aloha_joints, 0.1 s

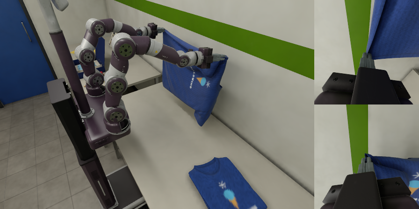R joints 12 13 -3 110 1 -22 77, 617 -310 625, 97 -21 -14, -18 -17 -97, 4. L joints 8 -4 30 90 -2 -18 -97, 626 266 622, 98 13 -14, -15 13 -98, 2. Torso joints 832. Base. Camera -85 -907 1034, 37 69 -63, 86 -51 -5
[0.140, -0.066, 0.527, 1.563, -0.030, -0.319, -1.693, 0.02, 0.211, 0.219, -0.050, 1.917, 0.019, -0.376, 1.350, 0.04, 0.832, 0.000, 0.000, 0.000]

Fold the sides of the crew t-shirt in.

[0.139, -0.046, 0.522, 1.544, -0.026, -0.312, -1.697, 0.00, 0.206, 0.237, -0.052, 1.896, 0.035, -0.369, 1.336, 0.00, 0.832, 0.000, 0.000, 0.000]
